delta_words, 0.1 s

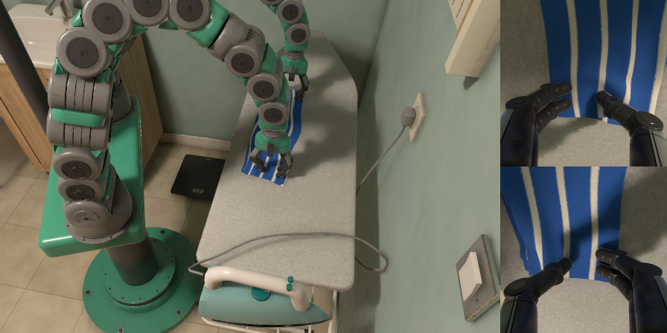R 61 825 706, 1 100 0, 98 0 -20, 29, tips 0 -23 145, 12 23 146, -12 23 147. L 138 825 1045, 0 100 0, -98 0 19, 29, tips 0 24 145, 12 -23 146, -12 -23 146. Camera 1721, 0 75 66, 100 0 0

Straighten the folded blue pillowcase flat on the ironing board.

R left 1 up 8 near 1 tipaway 0 open 24t500483501i500513501m500515501 L left 1 up 9 tipaway 0 open 20t500513500i500487500m500487500
